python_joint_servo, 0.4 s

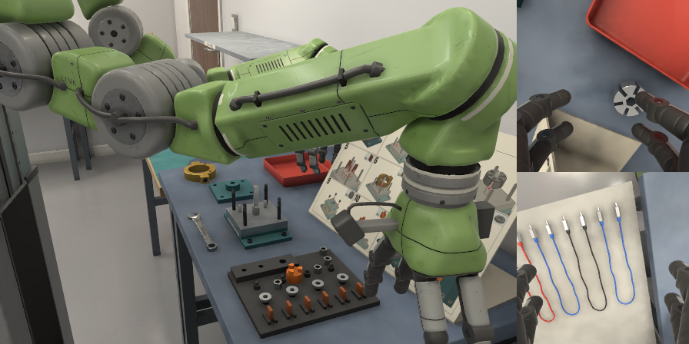R joints 35 5 60 42 129 137 4, 482 -476 170, 1 0 -100, 0 100 0, 126, tips 18 -74 147, 18 74 147, -18 74 147, -18 -74 147. L joints 1 16 22 66 138 128 -5, 573 194 85, 3 -6 -100, 75 66 -1, 63, tips 18 39 147, 18 -40 146, -18 -39 146, -18 39 146. Torso joints 844. Base. Camera 283 -794 481, 13 92 -38, 99 -14 -1
right.servo_j([0.610, 0.093, 1.045, 0.741, 2.246, 2.388, 0.061])
right.gripper.move(0.126)
right.move_thumb(0.018, -0.074, 0.147)
right.move_index(0.018, 0.074, 0.147)
right.move_middle(-0.018, 0.074, 0.147)
right.move_ring(-0.018, -0.074, 0.147)
left.servo_j([0.024, 0.271, 0.390, 1.156, 2.408, 2.228, -0.081])
left.gripper.move(0.063)
left.move_thumb(0.018, 0.039, 0.147)
left.move_index(0.018, -0.040, 0.146)
left.move_middle(-0.018, -0.039, 0.146)
left.move_ring(-0.018, 0.039, 0.146)
torso.move(0.844)
base.move(0.000, 0.000, 0.000)

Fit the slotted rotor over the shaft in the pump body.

right.servo_j([0.612, 0.088, 1.050, 0.743, 2.244, 2.391, 0.057])
left.servo_j([0.050, 0.477, 0.207, 0.962, 2.560, 1.944, 0.099])
left.move_ring(-0.018, 0.040, 0.146)
